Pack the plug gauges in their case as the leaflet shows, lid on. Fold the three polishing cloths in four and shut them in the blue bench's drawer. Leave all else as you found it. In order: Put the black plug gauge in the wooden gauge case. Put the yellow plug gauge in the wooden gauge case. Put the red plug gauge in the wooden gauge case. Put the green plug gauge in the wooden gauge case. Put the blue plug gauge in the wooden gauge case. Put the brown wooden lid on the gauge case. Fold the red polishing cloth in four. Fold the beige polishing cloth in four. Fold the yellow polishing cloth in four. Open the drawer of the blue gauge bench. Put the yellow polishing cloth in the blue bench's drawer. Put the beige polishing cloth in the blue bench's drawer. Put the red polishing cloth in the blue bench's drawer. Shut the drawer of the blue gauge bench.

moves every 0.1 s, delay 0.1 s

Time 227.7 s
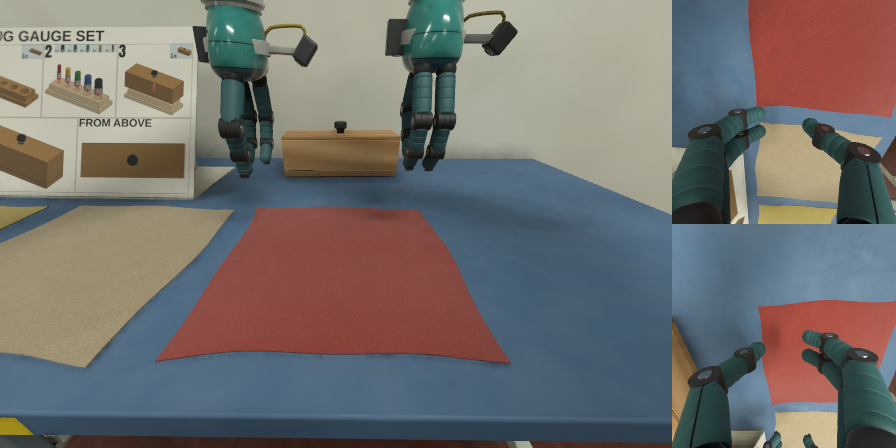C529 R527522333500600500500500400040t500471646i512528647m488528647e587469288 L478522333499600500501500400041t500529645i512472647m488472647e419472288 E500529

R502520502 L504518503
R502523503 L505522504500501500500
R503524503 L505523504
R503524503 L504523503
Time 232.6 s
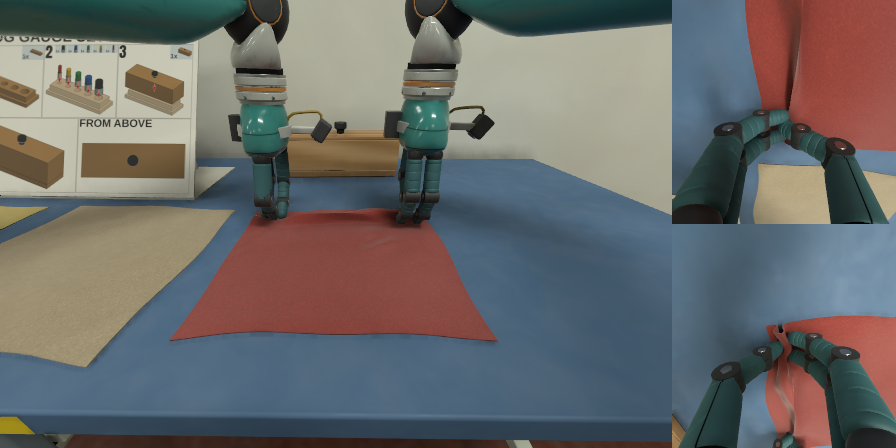C528 R529542335500600500500500400004t500490646i512511647m488511648e586480287 L481541336501600500499500400000t500502640i512497643m488497643e424482288 E500529

Ri500495500 L499503499
R501503501t500501500i500495500
Ri500495500
R501503500i500494500
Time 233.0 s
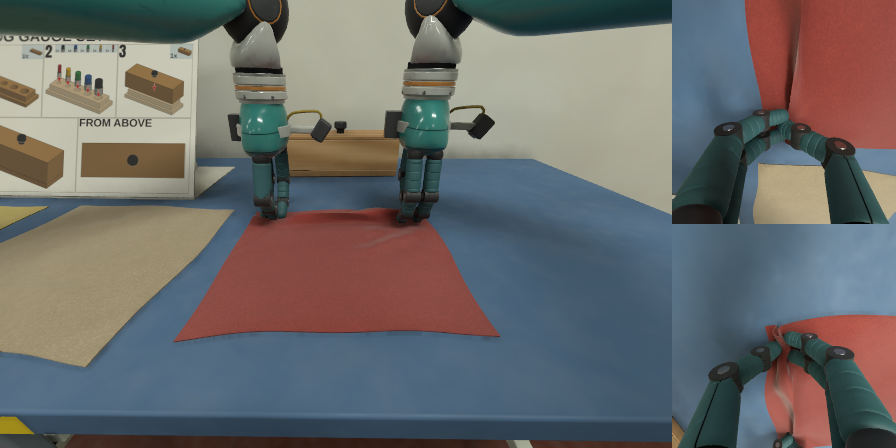C528 R529542335500600500500500400004t500489646i512507647m488511647e586480287 L481541336501600500499500400000t500502640i512497643m488497643e424482288 E500529

Ri500494500
Ri500494499
Rt500508497i500495497m500495498 L500504500
R501504501t500516493i500489494m500489496
Rt500523488i500484491m500484493
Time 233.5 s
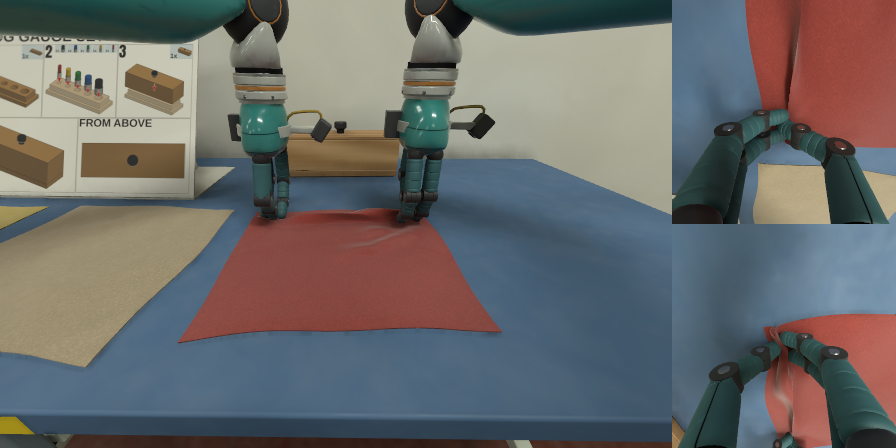C528 R529542335500600500500500400001t500489646i512504647m488510646e586480287 L481541336501600500499500400000t500502640i512497643m488498643e424482288 E500529

R501504500
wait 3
L499504500
R501505500
hold
R501504500
hold
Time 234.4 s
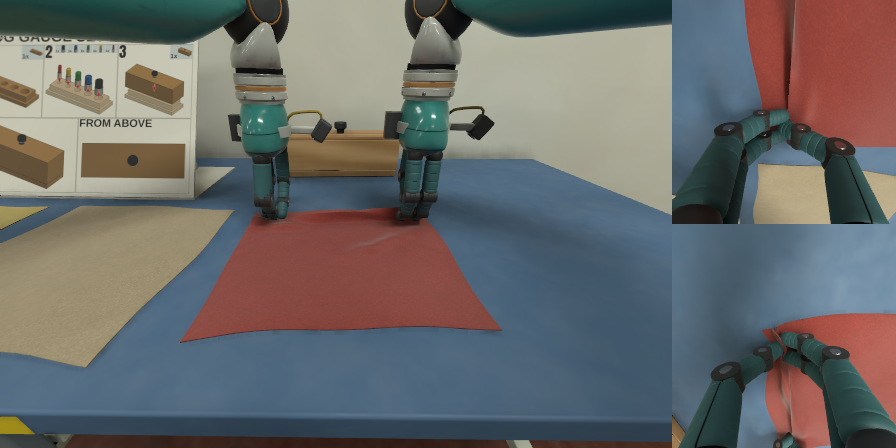C528 R529542335500600500500500400000t500491645i512504646m488507645e586480287 L481541336501600500499500400000t500501641i512497643m488499643e424482288 E500529

hold
Lt500490495
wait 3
Li500509497m500508497
hold
hold
Lm500508496
Lt500489495
hold
L500500501500500500500t500491496i500508497m500507497
L500498500t500503500i500497500m500496500
L499496500500500501500t500521504i500482503m500479503
L499494500t500527504i500476502m500472503
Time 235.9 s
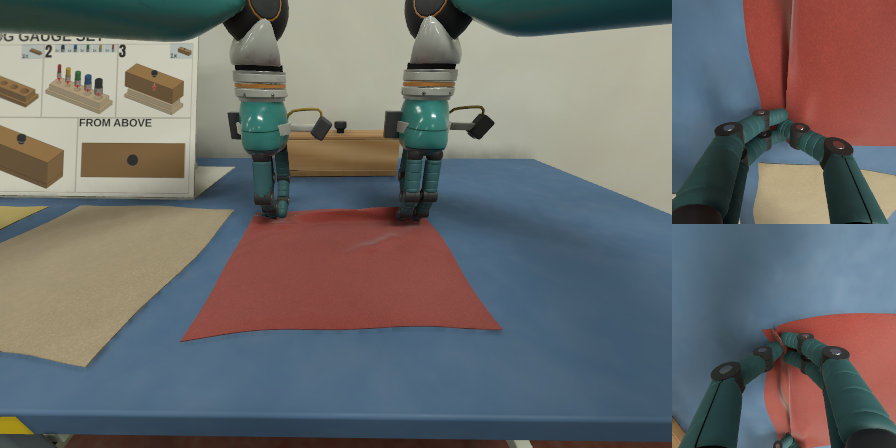C529 R529542335500600500500500400000t500491645i512504646m488506645e586480287 L481540336500600500499500400000t500505642i512493644m488494644e424482288 E500529

L500493500t500533504i500475503
L500494500t500526501i500484501m500484501
L500495500t500519499m500492500
Lt500512499
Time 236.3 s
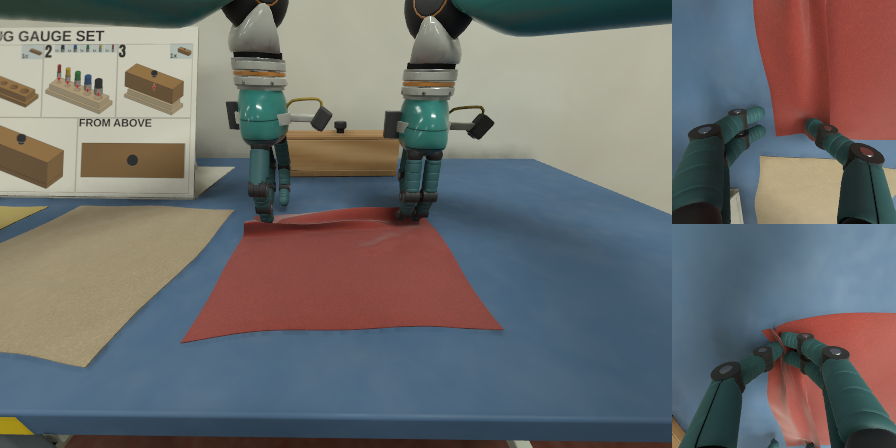C529 R529542335500600500500500400000t500491645i512504646m488505644e586480287 L481537336500600500499500400053t500539645i512469647m488469647e424480288 E500529

Lt500501500
Lt500493501
Lt500491501
hold
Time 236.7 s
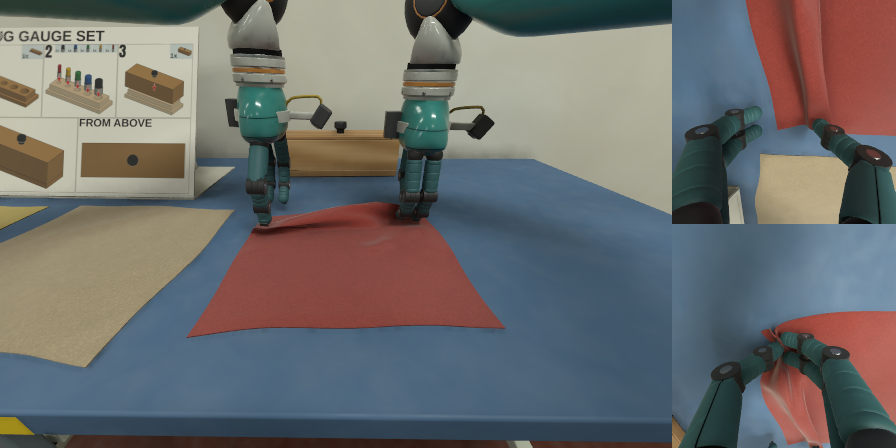C529 R529542335500600500500500400000t500491645i512504646m488505644e586480287 L481537336500600500499500400052t500537645i512468647m488468647e424480288 E500529

hold
hold
Lt500499500
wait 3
L500497501499499500500
L500494501497499500500
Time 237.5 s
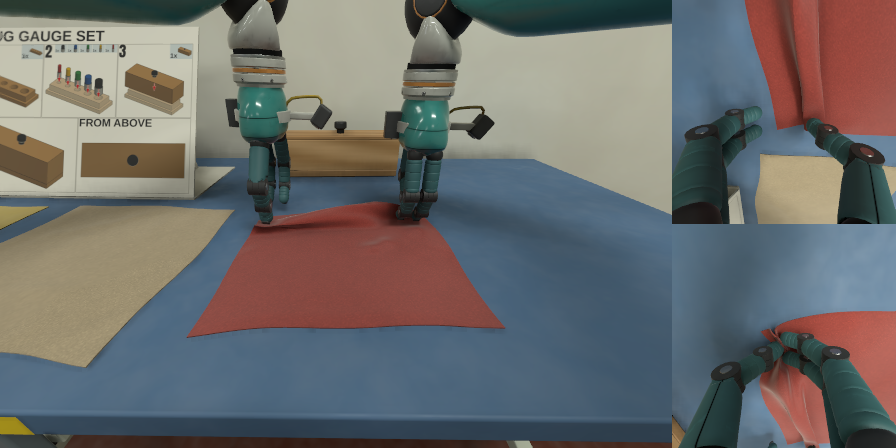C529 R529542335500600500500500400000t500491645i512504646m488505644e586480287 L481537336500600499500499400049t500534646i512468647m488468647e424480288 E500529

L500493501495500500500
L500495499494500500500
L502496493492499500500
L503498487491499500500
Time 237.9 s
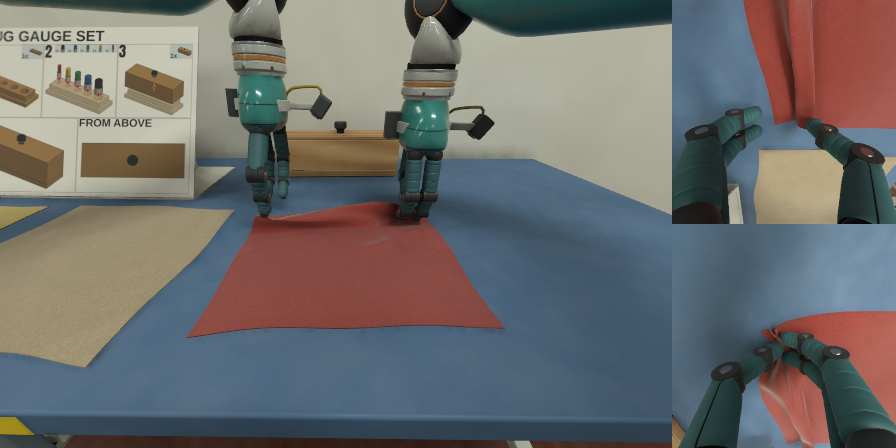C529 R529542335500600500500500400000t500491645i512504646m488505644e586480287 L482534334500600490500490400049t500534646i512468647m488468647e427479289 E500529

L504500486491500500500
L503501487492500501500
L502504491495500500500
L501509496498500500500
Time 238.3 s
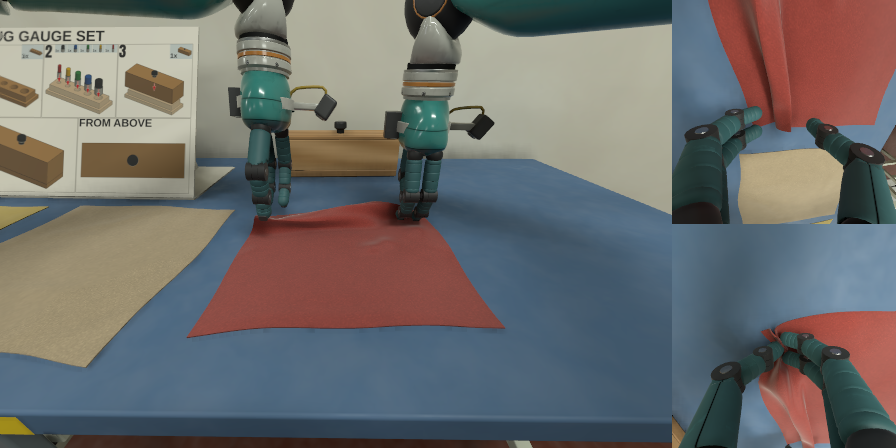C529 R529542335500600500500500400000t500491645i512504646m488505644e586480287 L483534329500598480500480402049t500534646i512468647m488468647e428480289 E500529

L501510498
L501509499
hold
L500502501
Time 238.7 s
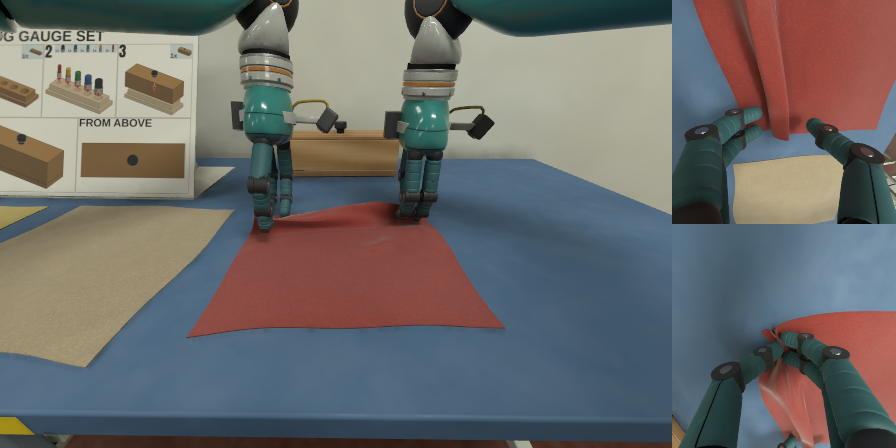C529 R529542335500600500500500400000t500491645i512504646m488505644e586480287 L483538328500598479500479402049t500534646i512468647m488468647e429482289 E500529

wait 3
L500501500
L500502500
hold
L500502500
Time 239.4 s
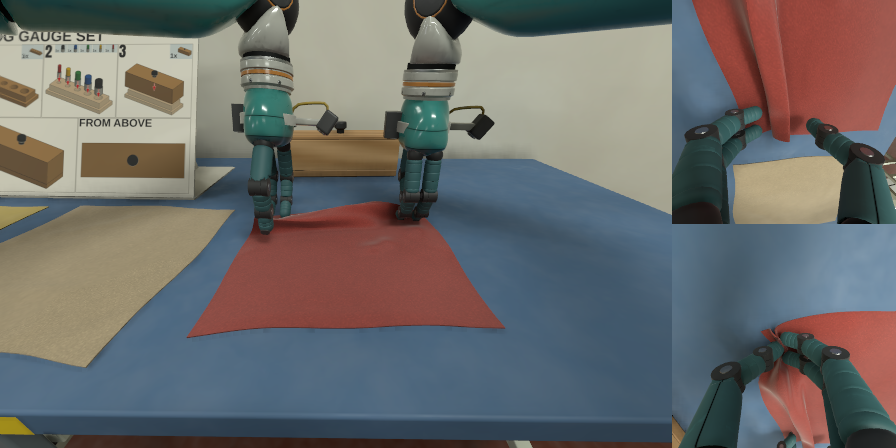C529 R529542335500600500500500400000t500491645i512504646m488505644e586480287 L483538328500598479500479402049t500534646i512468647m488468647e429482289 E500529

hold
L500502501
L500502505
L500502508i500499500
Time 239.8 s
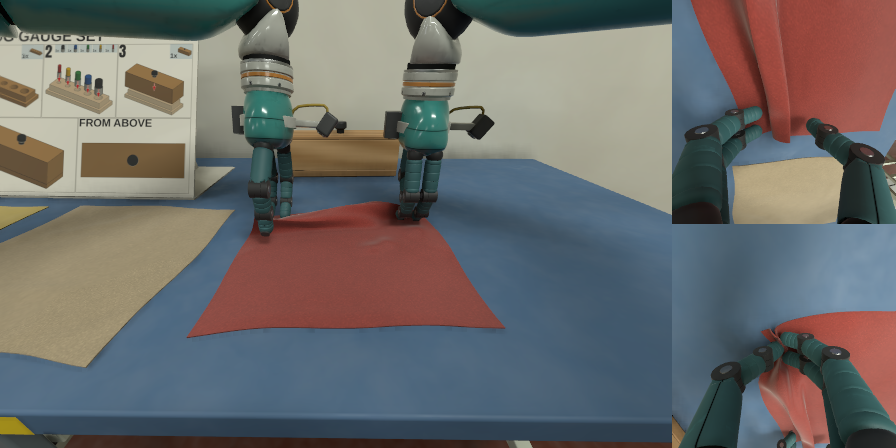C529 R529542335500600500500500400000t500491645i512504646m488505644e586480287 L483539328500598479500479402049t500534646i512469647m488468647e429482289 E500529

L500501509
L499501509i500497500
L499501510
L500501510i500497500
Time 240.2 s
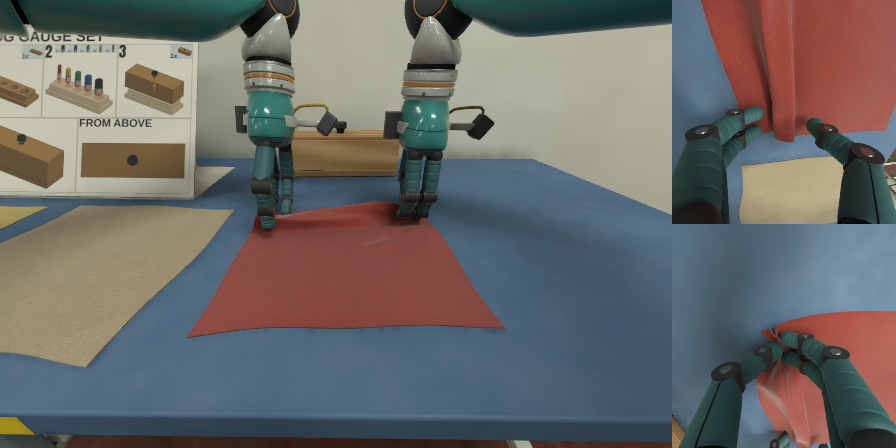C529 R529542335500600500500500400000t500491645i512504646m488505644e586480287 L483539332500598479500479402048t500534646i512469646m488468647e433481289 E500529

L500501510i500497500
L500501510m500499500
L500501510i500497501
L499501509i500497501
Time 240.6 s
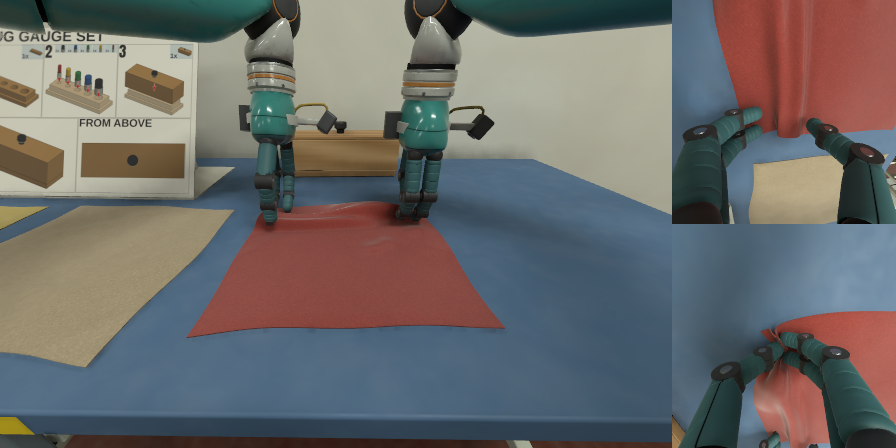C529 R529542335500600500500500400000t500491645i512504646m488505644e586480287 L483539336500598479500479402049t500534646i512468646m488468647e437480290 E500529

Li500497501
L500501502
hold
hold
L500503500504500500500
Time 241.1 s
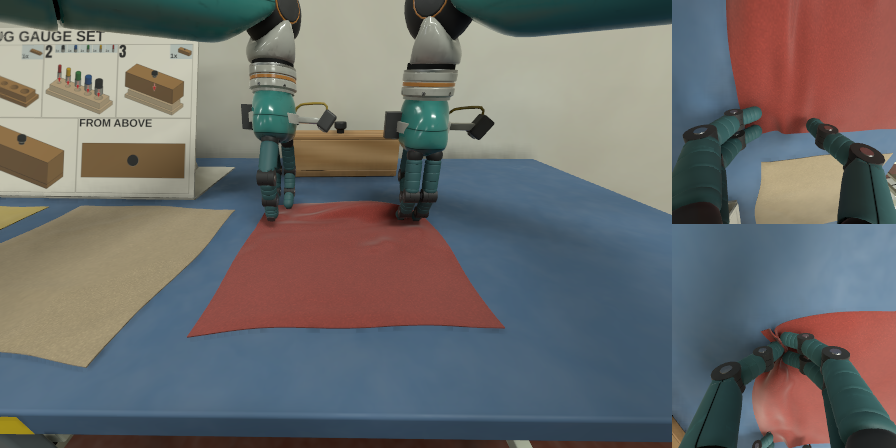C528 R529542335500600500500500400000t500491645i512504646m488505644e586480287 L483539338500598479500479402049t500534646i512468646m488467646e438480290 E500529

L500504499508500500500i500496501
L500504498510500500500
L500505498510501500500
L500505498509501500500
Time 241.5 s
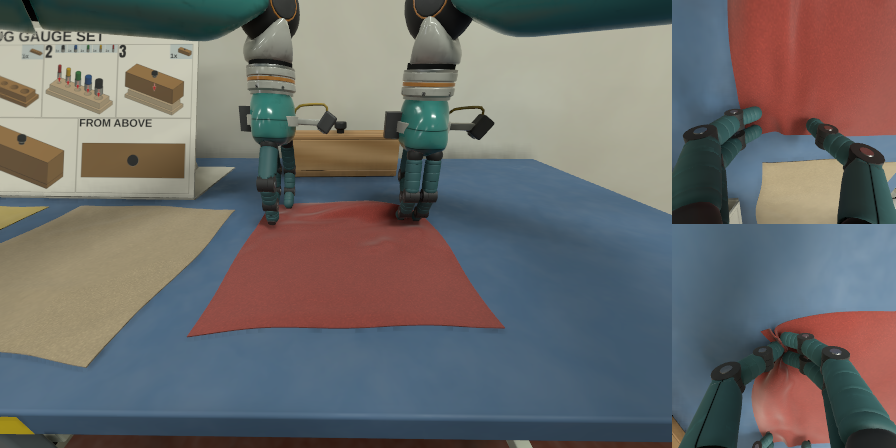C528 R529542335500600500500500400000t500491645i512504646m488505644e586480287 L483540338500600491500491400049t500534646i512467646m488467646e430481289 E500529

L500505498508500500500
L500504499505500500500
hold
hold
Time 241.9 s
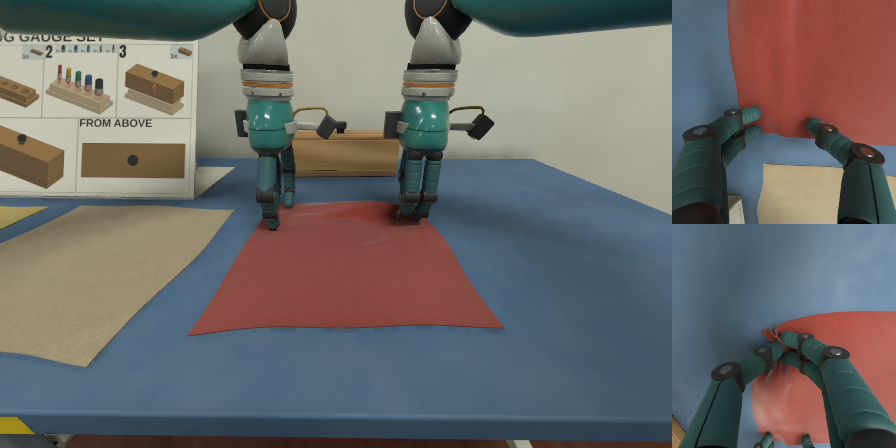C528 R529542335500600500500500400000t500491645i512504646m488505644e586480287 L483540338500600501499501400050t500534645i512466647m488467646e426482288 E500529

hold
Li500499500
hold
L500504500
Li500500501
L500505500
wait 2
L500505499500500500500i500501500
hold
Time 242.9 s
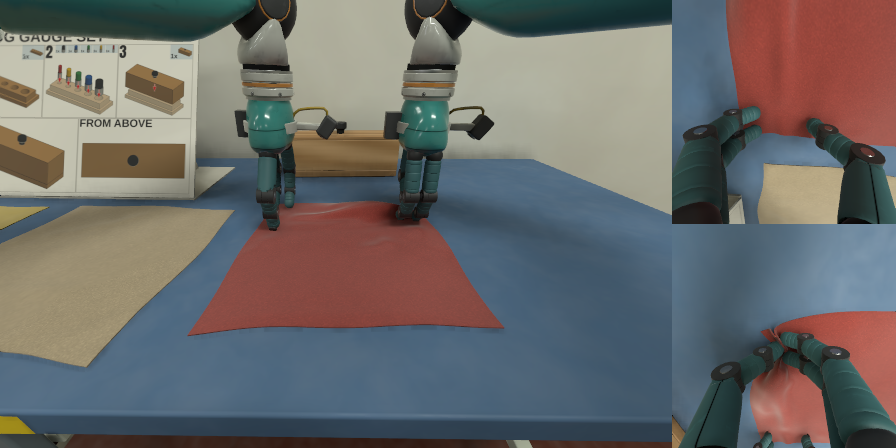C528 R529542335500600501500501400000t500491645i512504646m488505644e586480287 L483540338500600501500501400050t500534645i512466647m488467646e426482288 E500529

hold
L500505500
Lt500495500i500505500m500505500
hold
Li500505500m500505500
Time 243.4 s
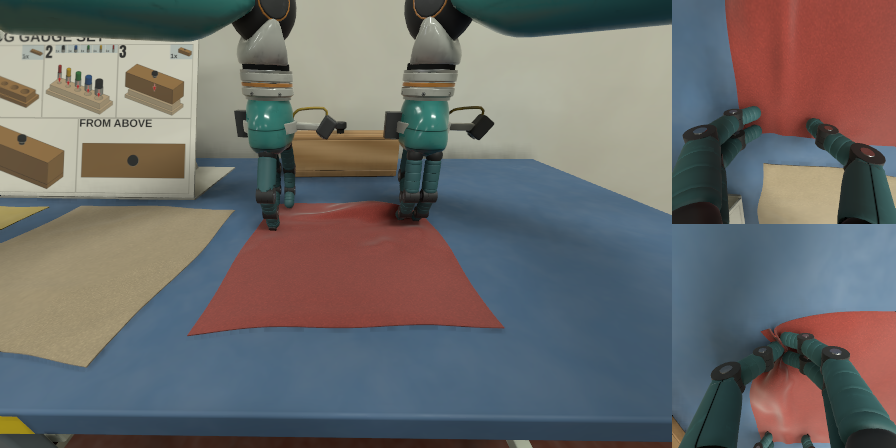C528 R529542335500600500500500400000t500491645i512504646m488505644e586480287 L483540338500600501499501400047t500533645i512468647m488469647e426482288 E500529

Lt500495500i500505500m500505500
L499504500i500505500m500505500
Lt500496500i500505500m500505500
Lt500496500i500505500m500505500
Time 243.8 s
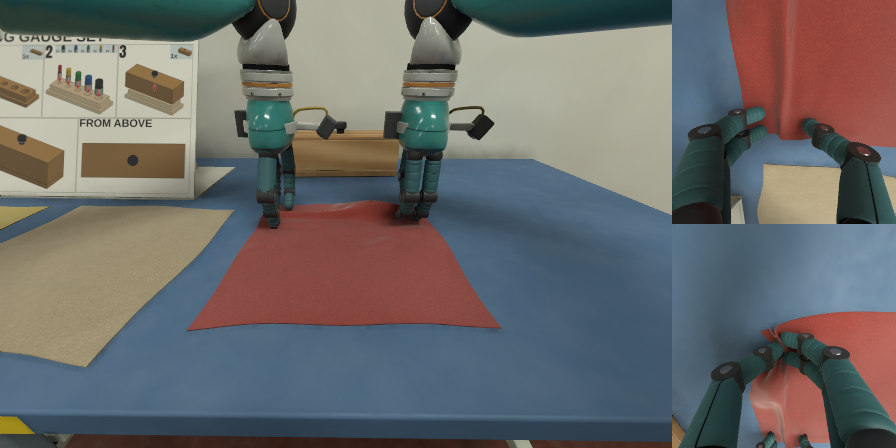C528 R529542335500600500500500400000t500491645i512504646m488505644e586480287 L483540338500600501499501400037t500528645i512473647m488475647e426482288 E500529

L500505500t500496500i500505500m500505500
Lt500496500i500505500m500505500
Lt500496500i500505500m500505500
Lt500496500i500505500m500505500
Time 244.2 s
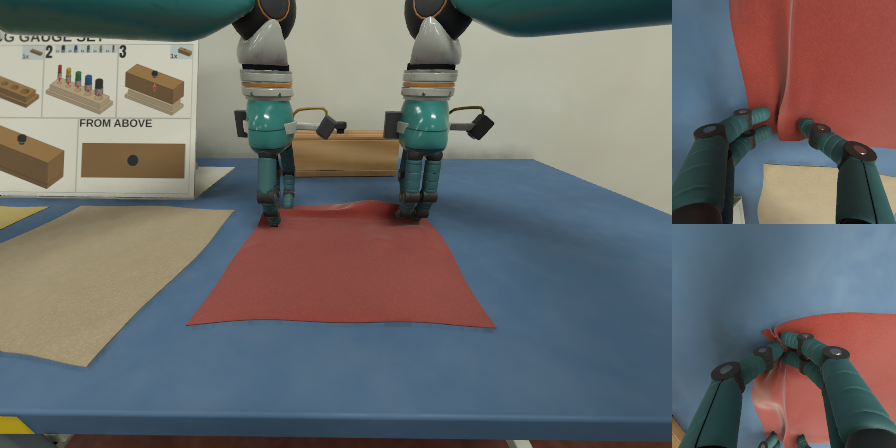C528 R529542335500600501500501400000t500491645i512504646m488505644e586480287 L483541338500600501499501400028t500524645i512478646m488480647e426482288 E500529

Lt500496500i500504500m500505500
Li500504500m500505500
Lt500497500i500504500m500505500
Lt500497501i500504501m500505500
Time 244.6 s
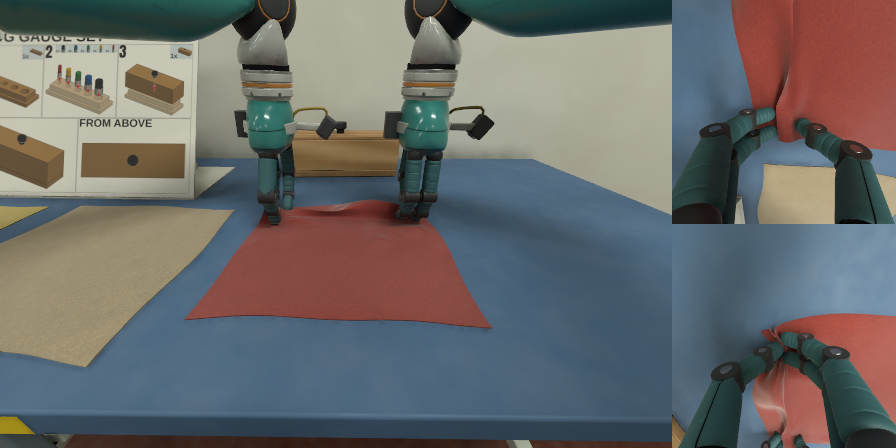C528 R529542335500600500500500400000t500491645i512504646m488505644e586480287 L483541338500600501499501400019t500520645i512483646m488486647e426482288 E500529

Lt500497501i500504501m500505500
Lt500497501i500504501m500505500
Lt500496500i500505500m500505500
Lt500496500i500505500m500505500
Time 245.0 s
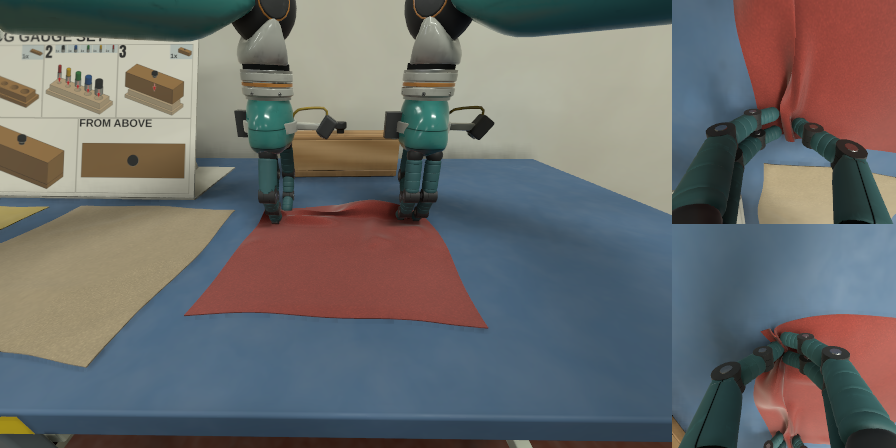C528 R529542335500600501500501400000t500491645i512504646m488505644e586480287 L483540338500600502499502400010t500516645i512488647m488492647e426482288 E500529

Lt500496500i500505500m500505500
Lt500496500i500504500m500505500
Lt500496500i500505500m500506499
Lt500501500i500505500m500505499
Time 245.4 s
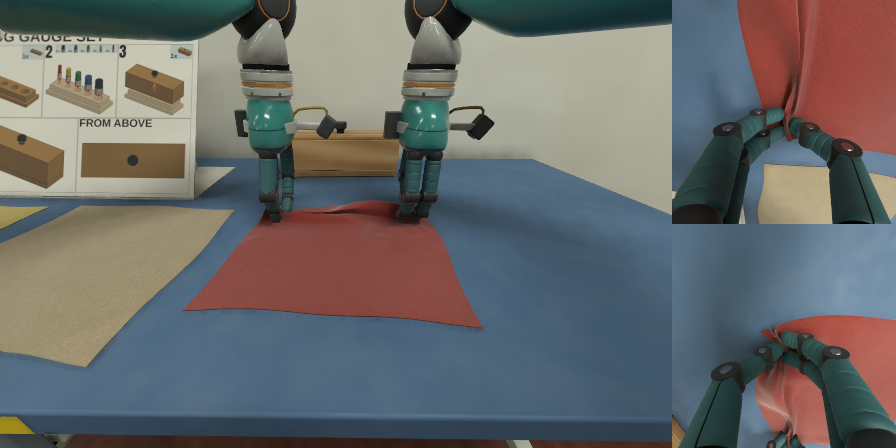C528 R529542335500600500500500400000t500491645i512504646m488505644e586480287 L483540338500600502499502400002t500513646i512492647m488495647e426482288 E500529

Lt500501500i500505500m500502499
Li500506500
Lt500498500i500501500m500503499
Lt500490496i500506496m500509496
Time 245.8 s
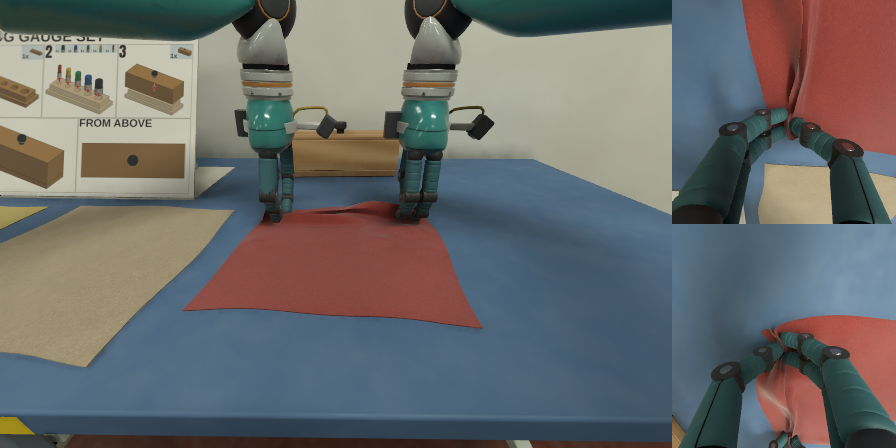C528 R529542335500600500500500400000t500491645i512504646m488505644e586480287 L483540338500600502500502400002t500515646i512496647m488496647e426482288 E500529

Lt500482492i500512493m500515492
Lt500478489i500515491m500519490
Li500515492m500518491
hold
Lt500480490
hold
L500505499
L500506499
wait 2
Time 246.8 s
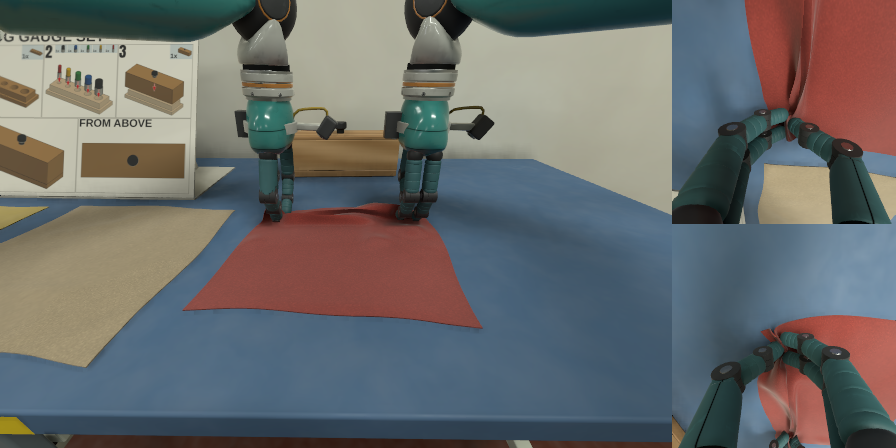C528 R529542335500600500500500400000t500491645i512504646m488505644e586480287 L483541338500600502499502400000t500513645i512496646m488497647e426482288 E500529

hold
hold
L499505499
hold
hold
L500506499
hold
hold
hold
L499505499
hold
hold
L500506499
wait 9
R501501499 L499503499
R501497499 L499500499
R501491499 L500496498
R500486497 L500491497
R500484494 L499488495
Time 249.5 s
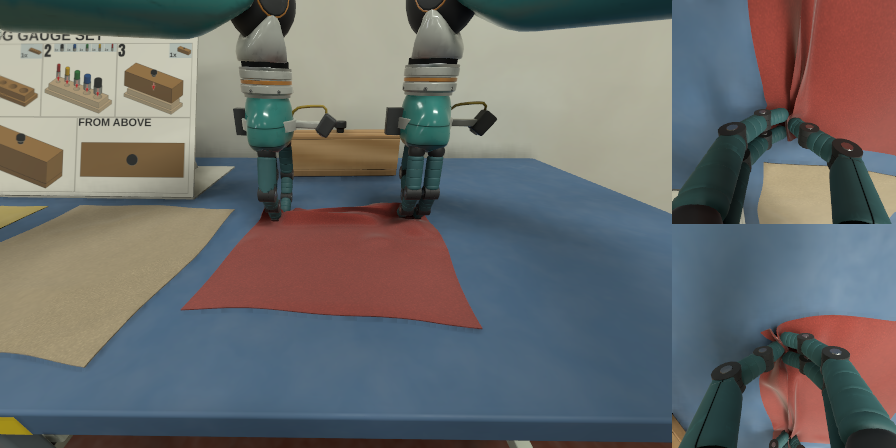C529 R529539334500600500500500400000t500492645i512504646m488505644e587478286 L483539337500600501500501400000t500513645i512496646m488497647e425481288 E500529

R500484492 L499487494
R500485491 L499488493
R500487489 L498489492
R499488487 L498490490
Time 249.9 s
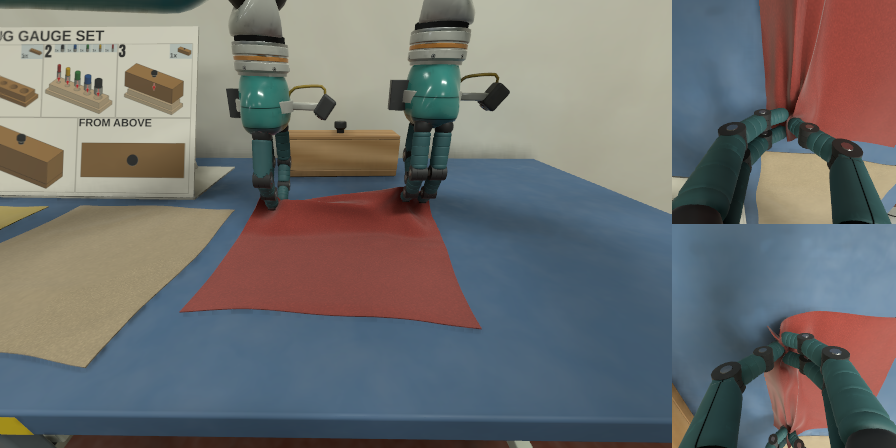C529 R529532331500600501500501400000t500492645i512504646m488505644e590475286 L482533334500600502499502400000t500513645i512496646m488497647e423479288 E500529

R499489485 L498491489
R499491484 L498493487
R500493483 L498495487
R500496484 L498496488
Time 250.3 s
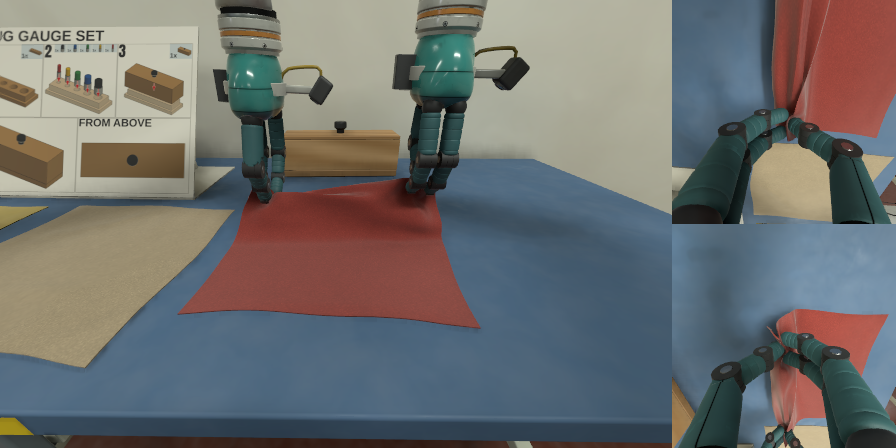C529 R529527325500600501500501400000t500492645i512504646m488505644e593473285 L481529329500600502499502400000t500513645i512496646m488497647e419478287 E500529

R500497485 L498498489
R500499488 L498499491
R500500492 L499500493
R500500496
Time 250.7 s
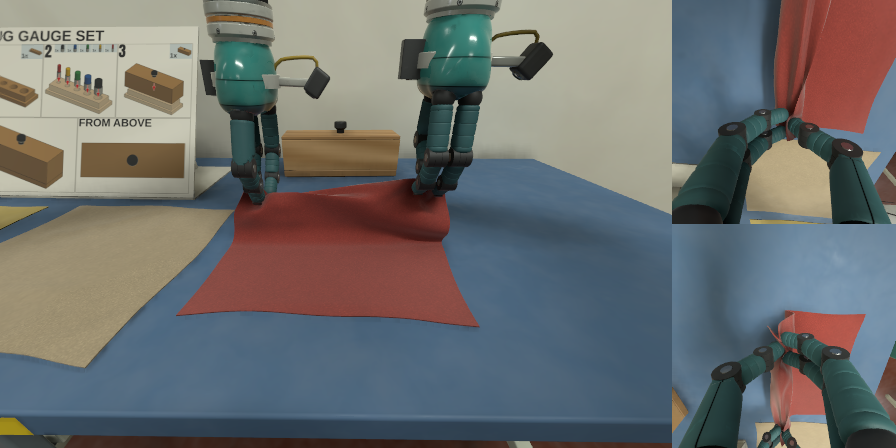C529 R529526319500600501500501400000t500492645i512504646m488505644e595473284 L481528325500600502499502400000t500513645i512497646m488497647e417478286 E500529

L499501499
R500501500
hold
hold
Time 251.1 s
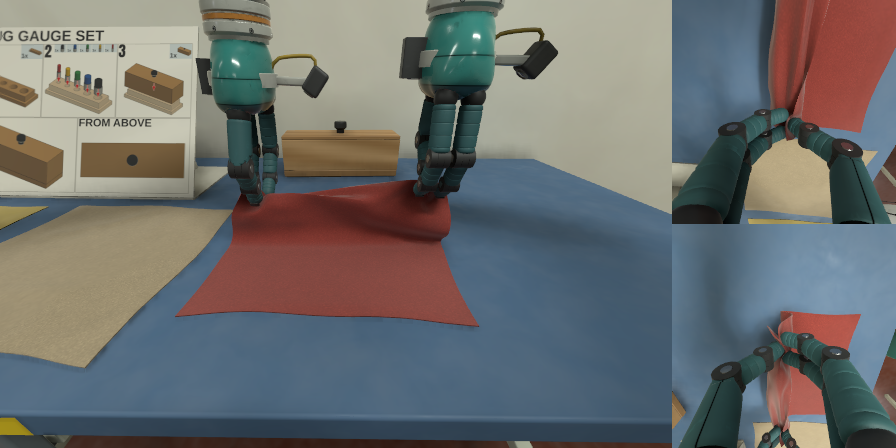C529 R528526318500600500500500400000t500492645i512504646m488505644e595473284 L480528324500600501499501400000t500513645i512497646m488497647e416478286 E500529

hold
hold
hold
hold
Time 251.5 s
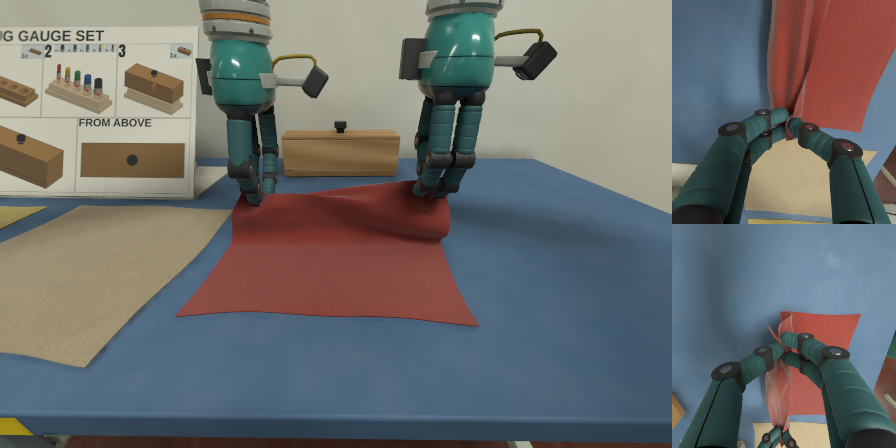C529 R528526318500600500500500400000t500492645i512504646m488505644e595473284 L480528324500600501499501400000t500513645i512497646m488497647e416478286 E500529

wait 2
R499499497 L500499497
R499498493 L501497495
R498497489 L500497492
R498499487 L500498490
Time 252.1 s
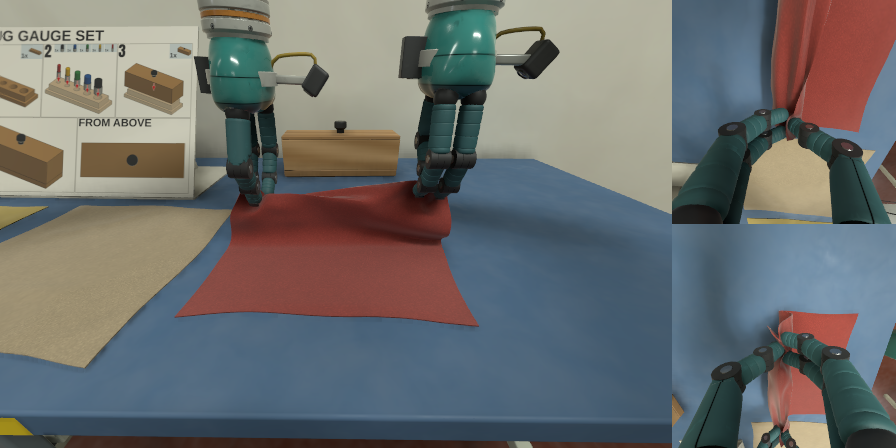C529 R528525316500600500500500400000t500492645i512504646m488505644e596473284 L481527323500600501499501400000t500513645i512497646m488497647e416478286 E500529

R498502485 L499501488
R499505483 L499504487
R499508484 L499506487
R499511485 L498508488
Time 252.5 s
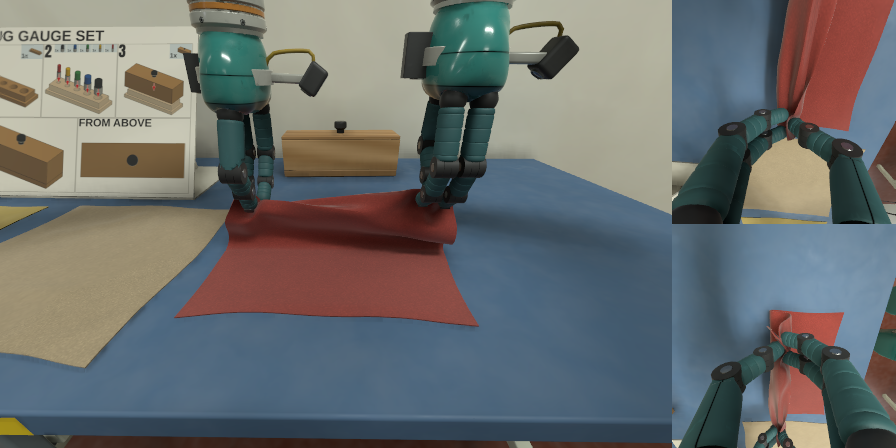C529 R527526309500600501500501400000t500492645i512504646m488505644e598475283 L480528317500600501499501400000t500513645i512496646m488497647e413479284 E500529

R499513486 L498510490e493503497
R499514488e503504498 L499512491
R500515490 L499512492
R500516492 L499513494
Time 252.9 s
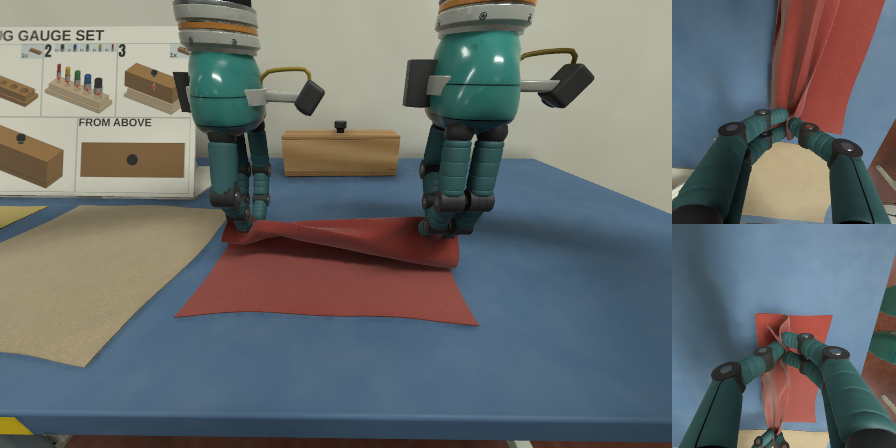C529 R527532304500600500500500400000t500492645i512504646m488505644e599477282 L480532313499600501499501400000t500513645i512496646m488497647e411481283 E500529

R500516494 L499513495
R500514497 L500512497
R500512498 L500509499
R500509499 L500507500
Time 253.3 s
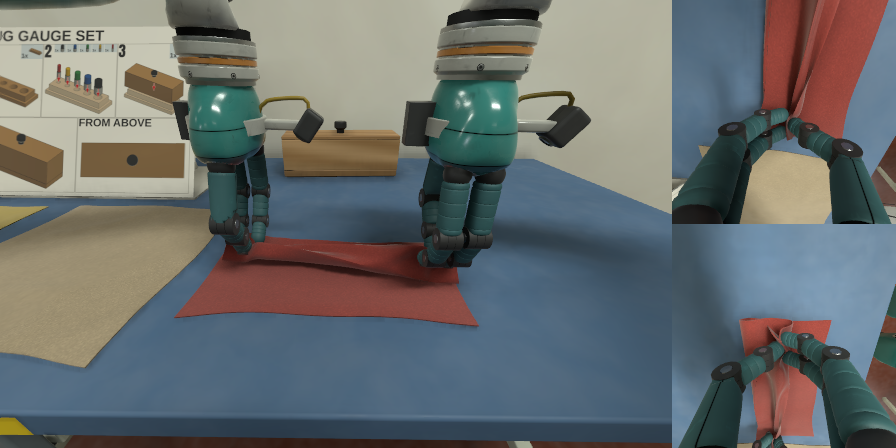C529 R527538301500600500500500400000t500492645i512504646m488505644e599481281 L480537311499600501499501400000t500513645i512496646m488497647e411484282 E500529

R500504500
hold
L500500500
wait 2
R500498501 L500497501
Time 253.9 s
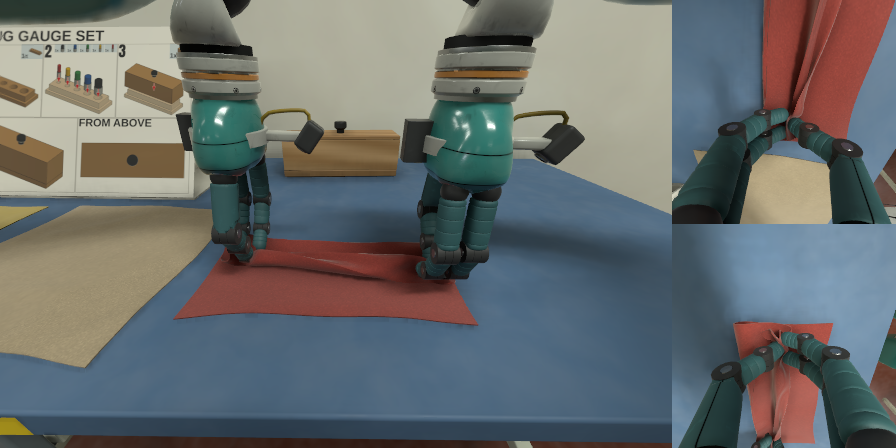C529 R527540301500600500500500400000t500492645i512504646m488505644e599481281 L480539311499600501500501400000t500513645i512496646m488497647e411485282 E500529

R500495502 L500494503
R501492506 L500492507
R501493509 L500493511
R501498510 L501498513
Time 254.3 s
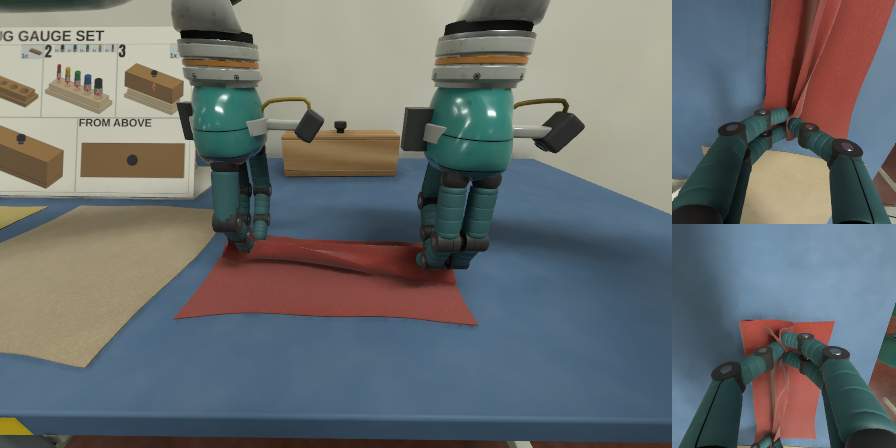C529 R527537304500600500500500400000t500492645i512504646m488505644e599480281 L480536314500600501500501400000t500513645i512496646m488497647e412483283 E500529

R501503510 L501503513
R501506507 L501506509
R500506504 L500507505
R500504501
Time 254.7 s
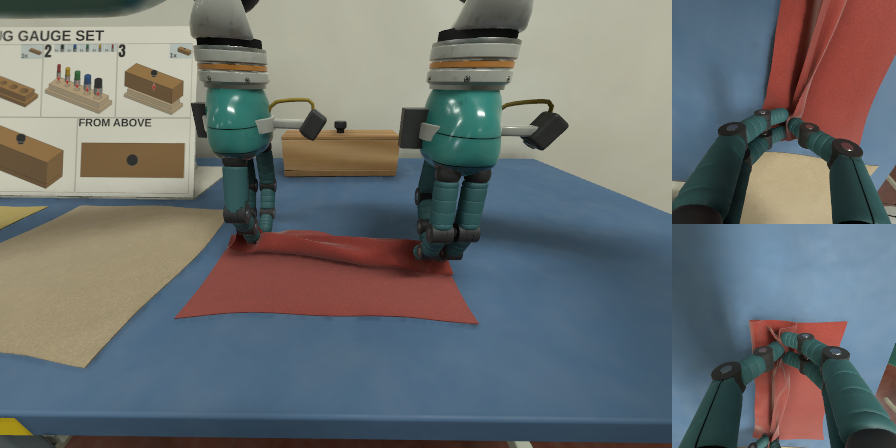C529 R527539307500600500500500400000t500492645i512504646m488505644e598480281 L480538318499600501500501400000t500513645i512496646m488497647e414484284 E500529

hold
L500500500
hold
Lm500517491
Rt500511493i500492495m500497498 Lt500487494i500507496m500508495
Rt500496498i500507499m500509501 Lt500501499i500492500m500492499
Rt500485500i500518500m500517502 Lt500511501i500482501m500481500
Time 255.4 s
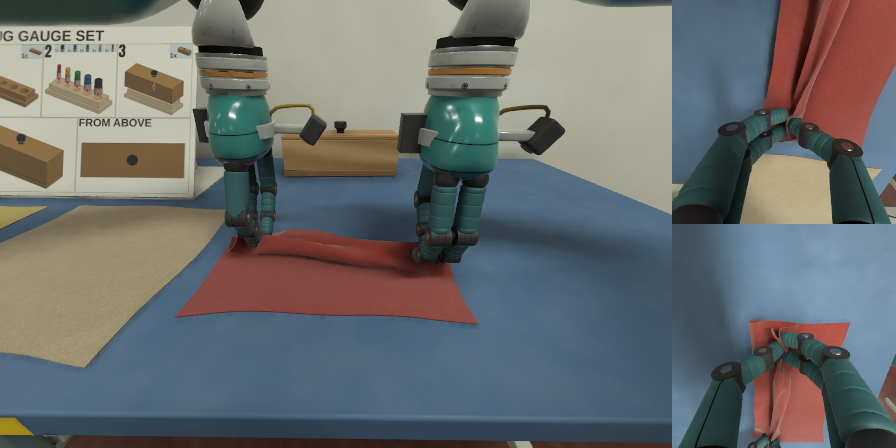C529 R527540307500600500500500400000t500492645i512505646m488505644e598481281 L480538318500600501500501400000t500513645i512496646m488497647e414484284 E500529

Rt500483502i500520501m500519503 Lt500514501i500480501m500479500
Rt500486502
Rt500494501i500507501m500506501 Lt500505500i500493500m500493500
Ri500501500m500501500 Lt500501500i500498500
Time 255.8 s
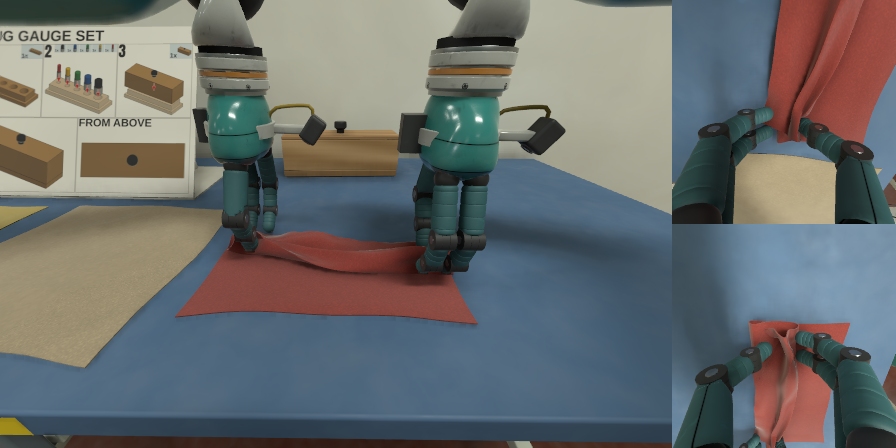C529 R527540307500600500500500400031t500476645i512523647m488523647e598481281 L480538318499600501500501400031t500525645i512477647m488477646e413484284 E500529

hold
R500498501 L501498501
R500496503t500501500 L501495503
R500493504 L500492504
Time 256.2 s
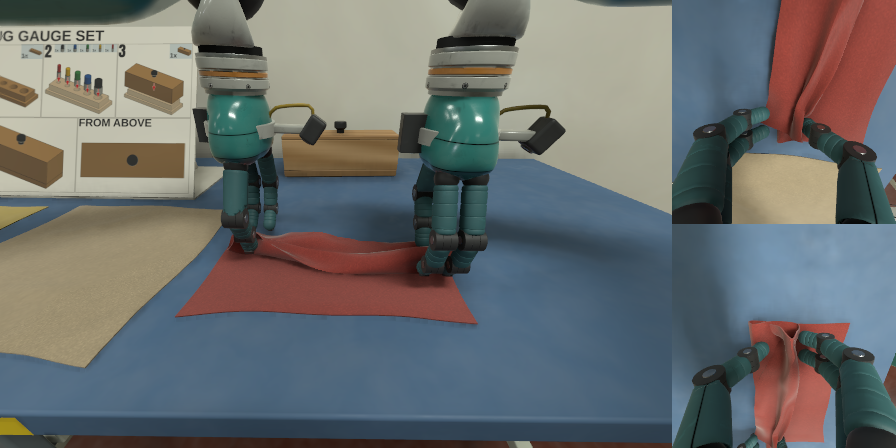C529 R527539307500600500500500400032t500475646i512524647m488524647e598480282 L480538319499600501499501400032t500525645i512476647m488476646e414483284 E500529

R500491504 L500491504
R500488504 L500489504
R500487504 L500488503
R500487503 L500487503
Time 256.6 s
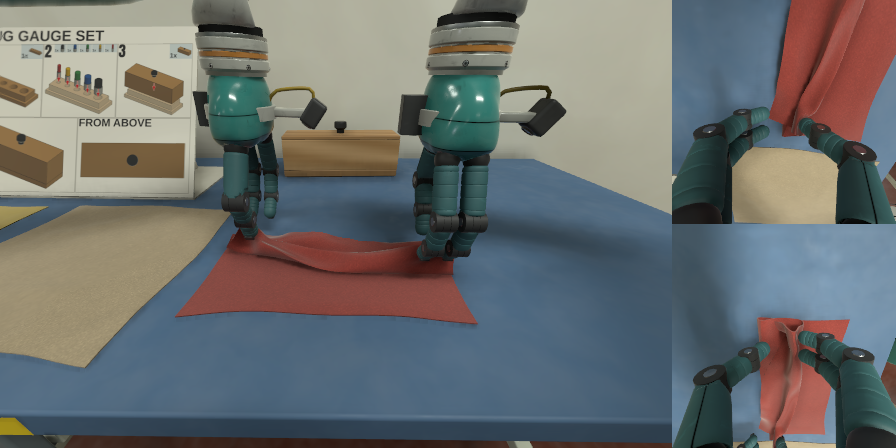C529 R527535309500600500500500400031t500476646i512524647m488524647e598478282 L480533320500600501499501400032t500525645i512476647m488476646e414481285 E500529

R501489502 L500489503
R501491501 L500491502
R500494501 L500494501
R499497500 L500496500
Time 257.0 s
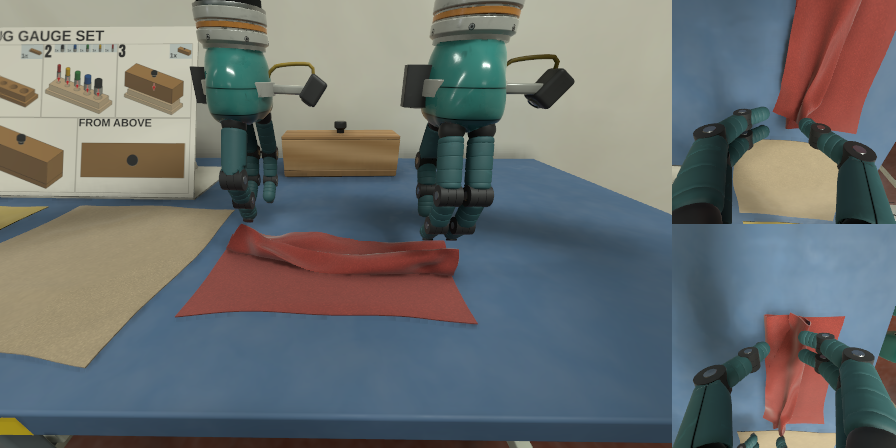C529 R528530310500600500500500400031t500476646i512524647m488524647e598476282 L480529321500600501499501400032t500525645i512476647m488476646e415479285 E500529

R499499500
L500500500
hold
hold
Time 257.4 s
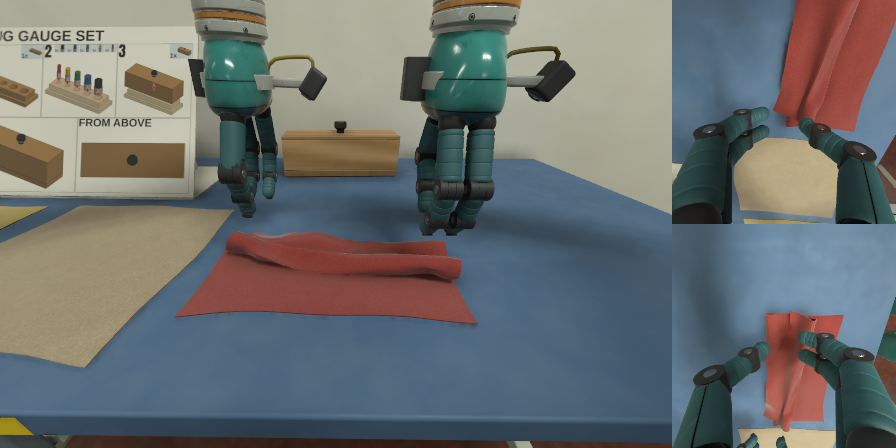C529 R527530310500600500500500400031t500476646i512524647m488524647e597475283 L480528321500600501499501400032t500525645i512476647m488476646e415479285 E500529

hold
hold
R501501499t500504500i500497500m500497500 L502501500t500497500i500503500m500503500
R501503497t500505500i500495500m500495500 L504502499t500496500i500505500m500505500
R501504495t500505500i500495500m500495500 L506504499t500496500
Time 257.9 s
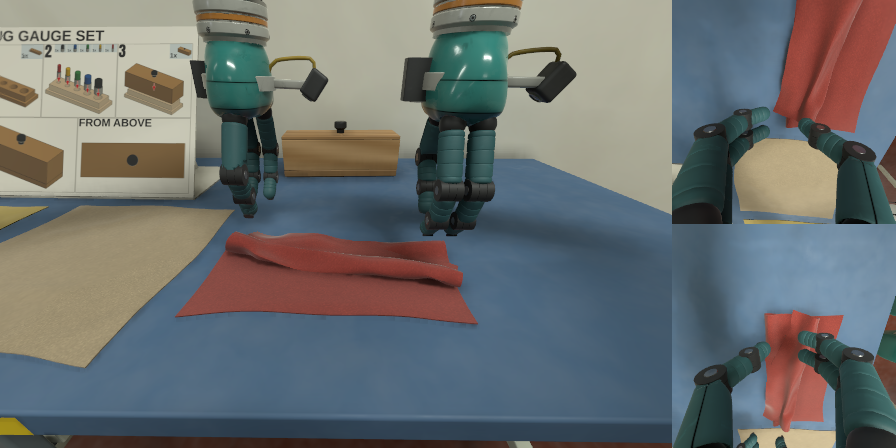C529 R528530309500600500500500400026t500478646i512522647m488522647e598476282 L481529321500600501499501400028t500523645i512478647m488478646e416479285 E500529

R501505494t500505500i500495500m500495500 L507505499t500496500i500505500m500505500
R501506494t500505500i500495500m500495500 L507507499t500496500i500505500m500505500
R501508495t500505500i500495500m500495500 L507508499t500496500i500505500m500505500
R501508497t500505500i500495500m500495500 L505508499t500496500i500505500m500505500
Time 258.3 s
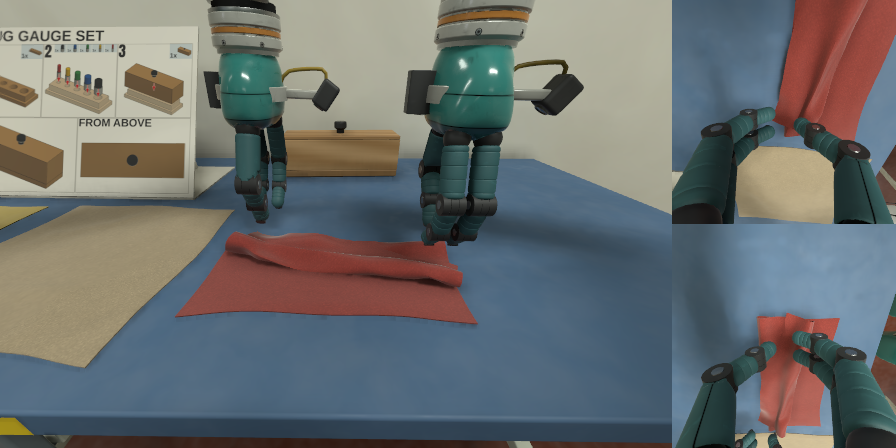C529 R528533307500600500500500400014t500484646i512516647m488516647e599477282 L484531321500600501499501400017t500518645i512484647m488484647e418481286 E500529

R501508498t500505500i500495500m500495500 L503508499t500496500i500505500m500505500
R500509499t500505500i500495500m500495500 L501509499t500496500i500505500m500505500
R499509500t500505500i500495500m500495500 L500510499t500496500i500505500m500505500
R500508500t500505500i500495500m500495500 L500509500t500496500i500505500m500505500
